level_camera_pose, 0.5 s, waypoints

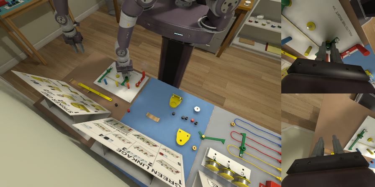R -417 587 709, 1 100 0, 100 -1 -1, 30. L -111 673 554, 0 100 0, 99 0 11, 19. Base. Camera 727, -2 85 53, 100 3 0
R396647427501600500600499499030 L472668388500600500599500511019 B500500500

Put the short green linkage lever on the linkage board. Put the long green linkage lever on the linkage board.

L472672388500600500599500511000
